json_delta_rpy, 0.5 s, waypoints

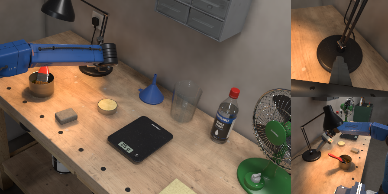R 968 -36 40, 42 61 -67, 83 -56 0, 0. Camera -15 -1061 932, 65 48 -59, 66 -74 14

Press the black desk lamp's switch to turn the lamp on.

{"arm": {"position": {"x": -0.4, "y": -0.7, "z": -2.2}, "rotation": {"roll": -0.2, "pitch": 0.1, "yaw": -0.1}}}
